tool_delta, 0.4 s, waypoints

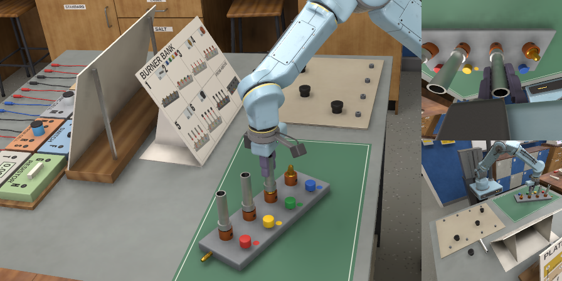R 43 746 1079, 0 100 0, 50 0 86, 21. Base. Camera 860, -6 52 85, 99 11 0

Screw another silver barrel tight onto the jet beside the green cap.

R503502501500500536491
